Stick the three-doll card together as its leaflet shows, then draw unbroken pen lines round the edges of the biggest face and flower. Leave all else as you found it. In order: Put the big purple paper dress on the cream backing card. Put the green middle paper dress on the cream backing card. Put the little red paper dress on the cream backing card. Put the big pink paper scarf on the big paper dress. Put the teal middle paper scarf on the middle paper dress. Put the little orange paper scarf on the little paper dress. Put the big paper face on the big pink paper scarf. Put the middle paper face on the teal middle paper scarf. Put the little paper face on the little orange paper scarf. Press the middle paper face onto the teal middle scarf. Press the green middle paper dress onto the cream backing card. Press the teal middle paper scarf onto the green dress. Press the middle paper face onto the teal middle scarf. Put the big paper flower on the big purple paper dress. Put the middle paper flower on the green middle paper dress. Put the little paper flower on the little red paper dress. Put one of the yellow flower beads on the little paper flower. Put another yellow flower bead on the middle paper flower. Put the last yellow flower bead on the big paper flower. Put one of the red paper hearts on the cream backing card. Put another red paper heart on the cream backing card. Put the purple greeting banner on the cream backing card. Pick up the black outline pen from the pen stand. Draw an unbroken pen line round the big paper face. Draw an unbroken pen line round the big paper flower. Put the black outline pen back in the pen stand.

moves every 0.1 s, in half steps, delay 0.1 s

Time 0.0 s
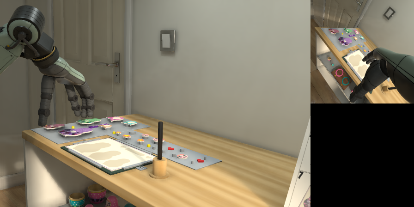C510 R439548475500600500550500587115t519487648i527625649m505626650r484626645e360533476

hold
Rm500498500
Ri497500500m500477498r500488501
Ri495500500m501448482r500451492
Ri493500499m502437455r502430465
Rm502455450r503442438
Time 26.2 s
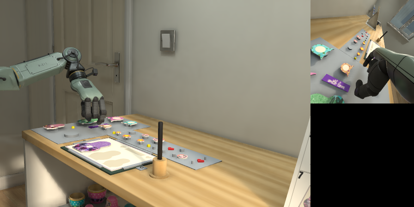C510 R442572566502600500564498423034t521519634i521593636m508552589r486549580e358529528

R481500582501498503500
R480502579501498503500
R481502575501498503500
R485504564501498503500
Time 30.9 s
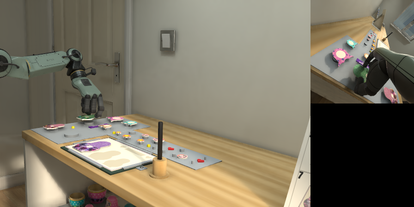C510 R436574592500600500566500425024t522526629i522586631m508554576r486551567e361519543

hold
hold
hold
R503498495
R503494488
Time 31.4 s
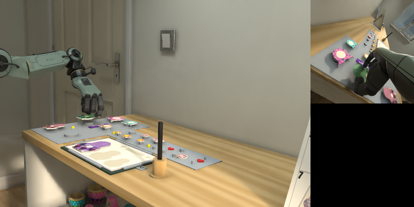C510 R436574592500600500566500425024t522526629i522586631m508554576r486551567e361519543

R508492479
R512492470
R514494458
R515496450
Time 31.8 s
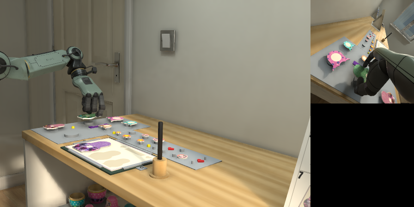C510 R439572585500600500566500425024t522526629i522586631m508554576r486551567e361522539

R518498440
R522500431498500499500
R524500423
R526500419
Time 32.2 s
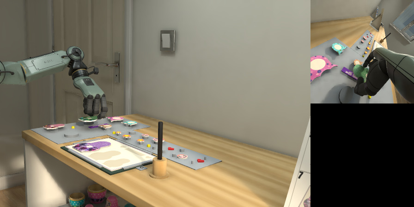C510 R443572570500600500566500425024t522526629i522586631m508554576r486551567e360527530

R526502419
R525502421
R523502420
R523500420
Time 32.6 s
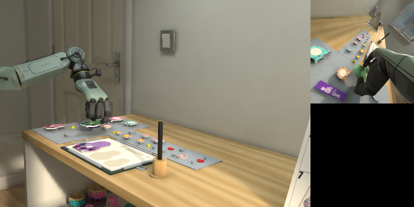C510 R449572552500600500566500425024t522526629i522586631m508554576r486551567e359531520

R523500420
R523500420
R521502419
R519502418
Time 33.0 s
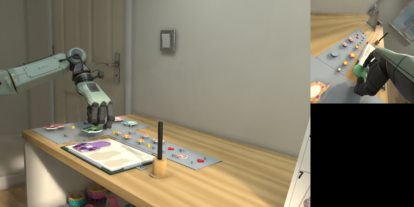C510 R454573534500600500566500425024t522526629i522586631m508554576r486551567e358533512

R521502419
R523502420
R521502419
R519500418
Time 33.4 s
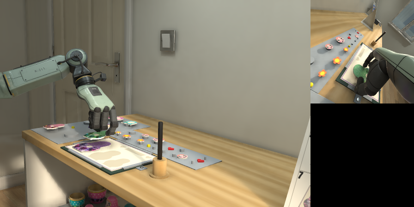C510 R459573516500600500566500425024t522526629i522586631m508554576r486551567e357535505

R521498424
R523498429
R522504437
R518512449
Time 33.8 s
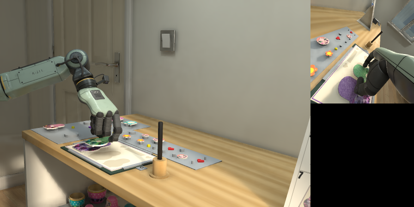C510 R464573500500600500566500425024t522526629i522586631m508554576r486551567e359535501

R515518465
R513520477
R510518489
R504512495
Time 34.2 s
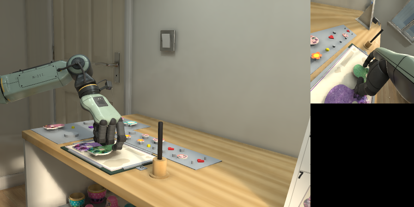C510 R466578494500600500566500425024t522526629i522586631m508554576r486551567e360535499

R501506498
hold
hold
hold
hold
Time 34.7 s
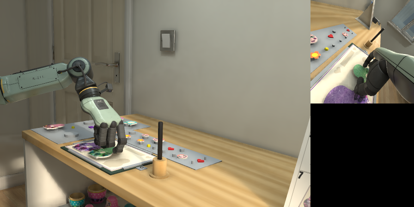C510 R467578494500600500566499425024t522526629i522586631m508554576r486551567e360535499

R500500500497500501500
R500502500
R502504501498502504500
R502504501498502504500
R500504500498500504500
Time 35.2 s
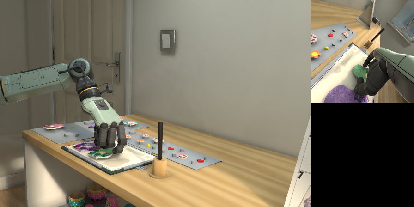C510 R467579494499600498565499424024t522526629i522586631m508554576r486551567e361534499

R500506500
R500504500
R500502500
R500502500
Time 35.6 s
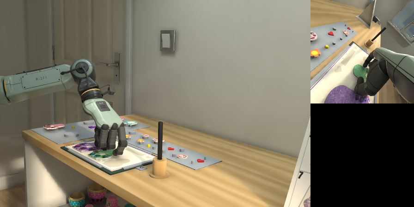C510 R467580494497600497565500424024t522526629i522586631m508554576r486551567e361534499

R499502502
R499504502
hold
R500506500
R500508500
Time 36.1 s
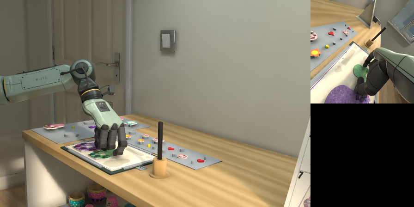C510 R467580494498600497565500424024t522526629i522586631m508554576r486551567e361534499

hold
R500508500
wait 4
R499504502
R499502502
R499500502
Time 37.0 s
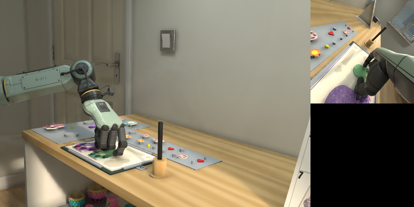C510 R467581494498600497565500424024t522526629i522586631m508554576r486551567e361534500

R499498502
R498496499
R498494499
hold
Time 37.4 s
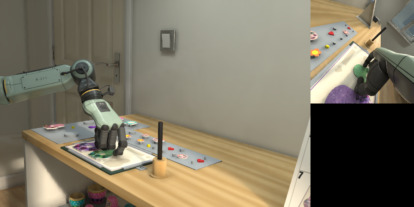C510 R467580494497600497565500424024t522527629i522586631m508554576r486551567e361534499

hold
hold
R500498500502500496500
R500494500503502495500
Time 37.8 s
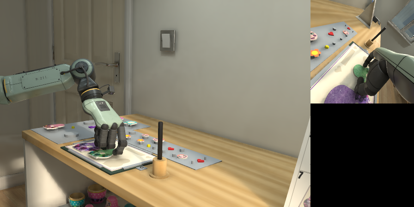C510 R467580494498600498565499424024t522527629i522586631m508554576r486551567e361534499

R500496500502502496500
R500498500501500498500
R500502500
R500504500
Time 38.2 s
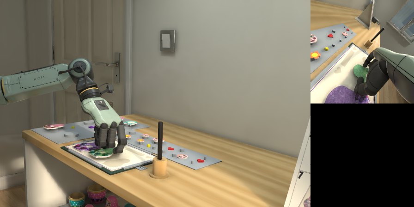C510 R467579494500600499565499424024t522527629i522586631m508554576r486551567e360534499

R500504500
R500504500
R500504500
R500504500
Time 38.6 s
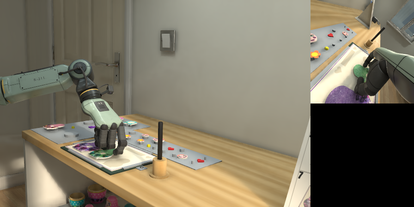C510 R467580494500600499565499424024t522527629i522586631m508554576r486551567e360534499

R498506499
R498506499
R500506500
R500510500
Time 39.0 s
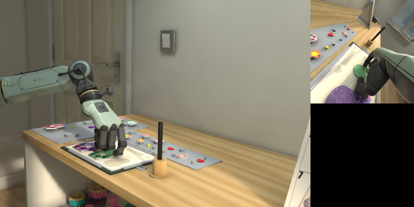C510 R467581494500600499565499424024t522527629i522586631m508554576r486551567e360534499

hold
R499512502
R499512502
hold
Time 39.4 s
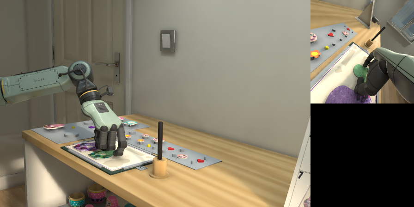C510 R467581494501600499565498424024t522526629i522586630m508554576r486551567e360534499

R500512500
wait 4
R499510502
R497506501
R500504500
R500502500
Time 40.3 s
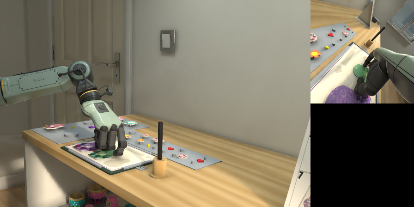C510 R467581494501600499565499424024t522526629i522586630m508554576r486551567e360534499

R500498500
R500498500
R500498500
R500498500
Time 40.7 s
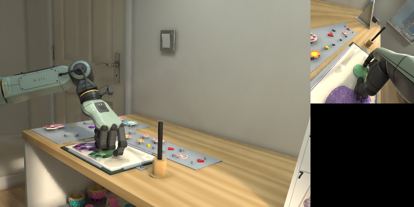C510 R467580494500600499565499424024t522526629i522585631m508554576r486551567e360534499

hold
hold
R499498502
R497496501
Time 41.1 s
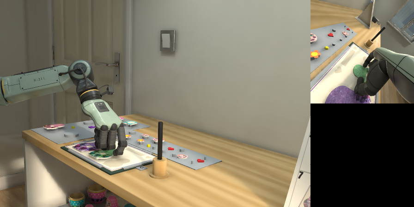C510 R467580494500600499565499424024t522526629i522585631m508554576r486551567e360534499

hold
R497500501
R499502502
R500504500
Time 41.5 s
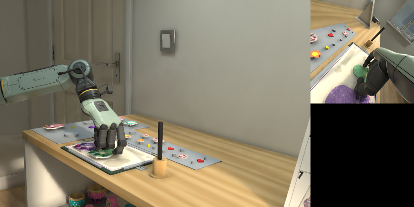C510 R467580495500600499565499424024t522526629i522585631m508554576r486551567e360535499

hold
R500502500
hold
hold
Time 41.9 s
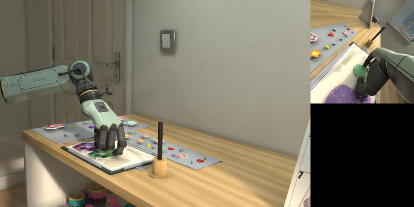C510 R467580494500600499565499424024t522526629i522585631m508554576r486551567e360535499

Rt501504499i501495498
Rt500501500i500498500
Rt500499500i500501500
hold
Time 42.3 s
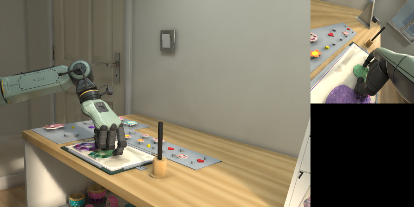C510 R467580494500600499565499424024t522526629i522585631m508554576r486551567e360535499

Rt500499500i500502500
Rt499497500i499503500m500499504r500499504
Rt500498500m500499507r500497507
Rm500500507r500498509
Rm500500507r500499507
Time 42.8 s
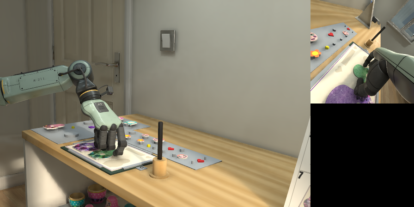C510 R467581494500600499565499424028t522523629i522589631m508553581r486549573e360535499

Rm500500506r500500505
Rm500499505
R500498500
R500496500m500500502r500500501
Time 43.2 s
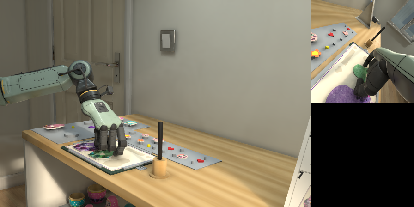C510 R467580494500600499565499424028t522523629i522589631m508552588r486549579e360535499

R500494500
R500494500
R500494500
R500494500
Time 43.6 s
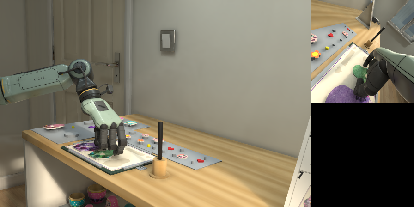C510 R467579494500600499565499424028t522523629i522589631m508552590r486549580e360534499

hold
R500498500
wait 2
Rt500502500i501498500
Rt500506500i501494500
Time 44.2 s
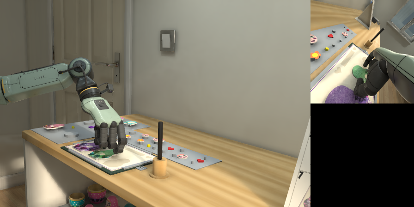C510 R467579494500600499565499424028t522524629i522589631m508553590r486549580e360534499

Rt500509500i501491500
Rt500511500i501490500
Rt500509500
Ri501495500
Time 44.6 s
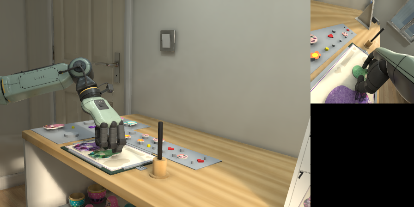C510 R467579494500600499565499424010t522535629i523578631m508553590r486549580e360534499

Rt500504500i501496500
Rt500495499i500497499m500500499r500500499
Rt500495500i500499500m500500499r500500501
Rt500499500i500499500m500500501r500500501
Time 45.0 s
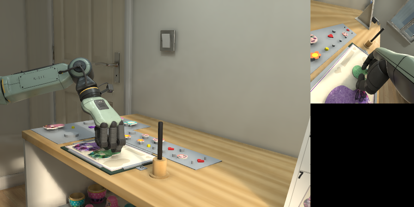C510 R467579494500600499565499424010t523534629i524574630m508553589r486549579e360534499

Rt500504500m500500501
Rt500505500
Rt500501499i500498499m500500499r500500499
Rt500502498i500496498m500500497r500500497
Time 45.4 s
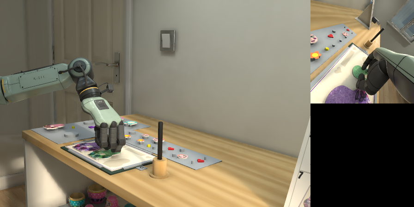C510 R467579494500600499565499424005t523538629i524573630m508552590r486549580e360534499

Rt500501500i499500500m499500500r500500499
R498500499t500501500i500500501m500500501
R496500498t500501501i500502501
R493500497r500500501
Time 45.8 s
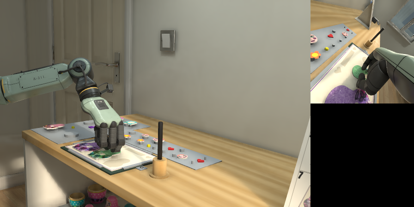C510 R466579494500600499565499424004t523539628i524572631m508552589r486549579e360535499

R492500494502498501500
R491500491
R491500491
R492502494
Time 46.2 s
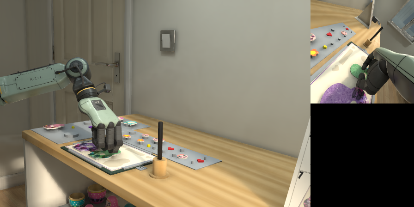C510 R464579493500600500565500424003t523540629i524573630m508552589r486549580e358535498

R494504495
R496506498
R498504499
R500504500
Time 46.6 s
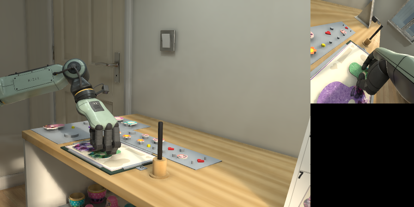C510 R464580492500600500566500424003t523540629i524573630m508552589r486549580e357536498

hold
R500504500
hold
R500506500i499501501
hold
R499508502
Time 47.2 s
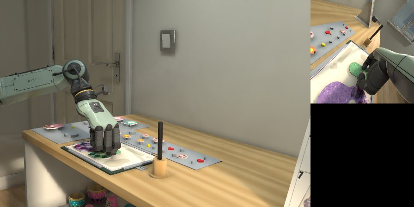C510 R464580492500600500565499424003t522540628i524573630m508552589r486549580e357536498

R499510502
Rt499499500
hold
Ri499501502
Rt500499501
hold
hold
Ri499502503
Rt500499501
Ri499503503
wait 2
R499508502
R499504502
R499500502t501499501i499504503
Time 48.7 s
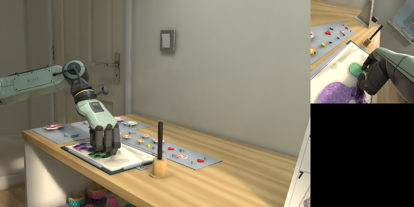C510 R464580492501600500565499424004t522539629i524573631m508552589r486549580e357536498

R500498500t501500500
R500496500t500501500
R498496499i499502501
R498496499
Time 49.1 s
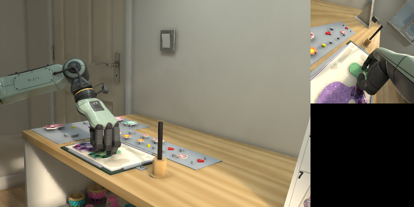C510 R464579492500600500566500424005t522539629i523576633m508552589r486549580e357536498

R500498500i500498498
Ri501497498
hold
Rt500498499i500501499
Rt500494499i499505499
